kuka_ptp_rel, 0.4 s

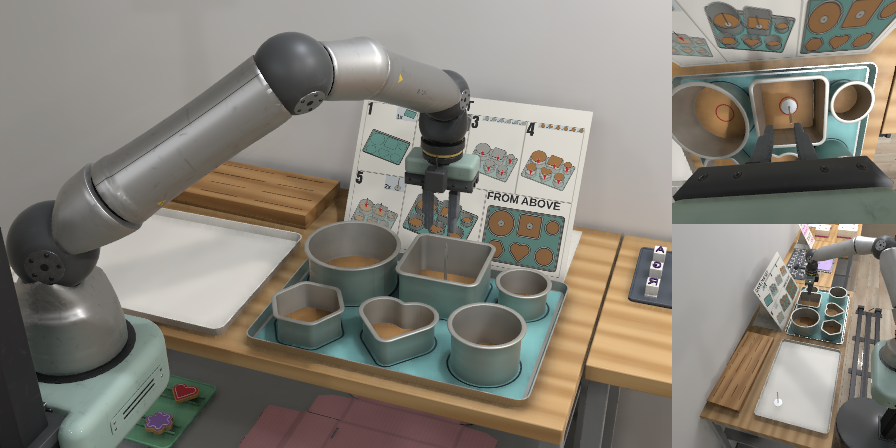R joints 66 53 45 80 -39 63 -14, 514 -385 986, 0 0 -100, 0 -100 0, 28. Torso joints 588. Base. Camera -776 -733 1736, 81 33 -49, 36 -93 -3

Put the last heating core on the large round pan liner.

GRIP(21.4)
